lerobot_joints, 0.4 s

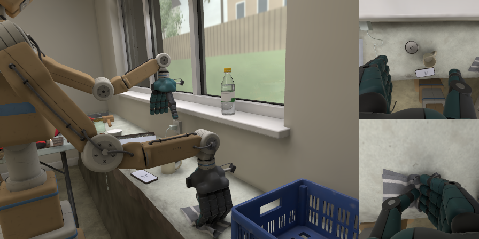R joints 26 20 65 19 -89 94, 544 -367 30, 1 -1 -100, -9 -100 1, 0, tips 0 -12 181, 43 13 184, 14 13 184, -14 13 184, -43 13 184. L joints 59 7 61 13 -116 105, 659 156 304, -1 0 -100, 0 -100 0, 156, tips 0 97 180, 43 -93 183, 14 -93 183, -14 -93 183, -43 -93 183. Torso joints 522. Camera 101 -1009 547, 47 86 -22, 87 -49 -6
{"right_j1.pos": 25.8, "right_j2.pos": 19.8, "right_j3.pos": 64.9, "right_j4.pos": 18.7, "right_j5.pos": -89.4, "right_j6.pos": 94.4, "right_grip.pos": 0, "right_thumb_x.pos": 0.0, "right_thumb_y.pos": -12.0, "right_thumb_z.pos": 181.1, "right_index_x.pos": 42.7, "right_index_y.pos": 12.8, "right_index_z.pos": 183.9, "right_middle_x.pos": 14.2, "right_middle_y.pos": 12.9, "right_middle_z.pos": 183.9, "right_ring_x.pos": -14.2, "right_ring_y.pos": 12.8, "right_ring_z.pos": 183.9, "right_little_x.pos": -42.7, "right_little_y.pos": 12.8, "right_little_z.pos": 183.9, "left_j1.pos": 59.1, "left_j2.pos": 7.4, "left_j3.pos": 60.9, "left_j4.pos": 13.1, "left_j5.pos": -116.3, "left_j6.pos": 104.7, "left_grip.pos": 100, "left_thumb_x.pos": 0.0, "left_thumb_y.pos": 96.6, "left_thumb_z.pos": 180.2, "left_index_x.pos": 42.7, "left_index_y.pos": -93.4, "left_index_z.pos": 183.4, "left_middle_x.pos": 14.2, "left_middle_y.pos": -93.4, "left_middle_z.pos": 183.4, "left_ring_x.pos": -14.2, "left_ring_y.pos": -93.4, "left_ring_z.pos": 183.4, "left_little_x.pos": -42.7, "left_little_y.pos": -93.4, "left_little_z.pos": 183.4, "t1.pos": 522.2}

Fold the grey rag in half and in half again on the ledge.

{"right_j1.pos": 25.5, "right_j2.pos": 20.0, "right_j3.pos": 66.5, "right_j4.pos": 18.5, "right_j5.pos": -91.3, "right_j6.pos": 94.8, "right_grip.pos": 0, "right_thumb_x.pos": 0.0, "right_thumb_y.pos": -2.9, "right_thumb_z.pos": 177.0, "right_index_x.pos": 42.7, "right_index_y.pos": 8.8, "right_index_z.pos": 182.1, "right_middle_x.pos": 14.2, "right_middle_y.pos": 8.8, "right_middle_z.pos": 182.1, "right_ring_x.pos": -14.2, "right_ring_y.pos": 8.8, "right_ring_z.pos": 182.1, "right_little_x.pos": -42.7, "right_little_y.pos": 8.8, "right_little_z.pos": 182.1, "left_j1.pos": 59.1, "left_j2.pos": 7.4, "left_j3.pos": 61.1, "left_j4.pos": 13.1, "left_j5.pos": -116.4, "left_j6.pos": 104.7, "left_grip.pos": 100, "left_thumb_x.pos": 0.0, "left_thumb_y.pos": 96.6, "left_thumb_z.pos": 180.2, "left_index_x.pos": 42.7, "left_index_y.pos": -93.4, "left_index_z.pos": 183.4, "left_middle_x.pos": 14.2, "left_middle_y.pos": -93.4, "left_middle_z.pos": 183.4, "left_ring_x.pos": -14.2, "left_ring_y.pos": -93.4, "left_ring_z.pos": 183.4, "left_little_x.pos": -42.7, "left_little_y.pos": -93.4, "left_little_z.pos": 183.4, "t1.pos": 522.0}
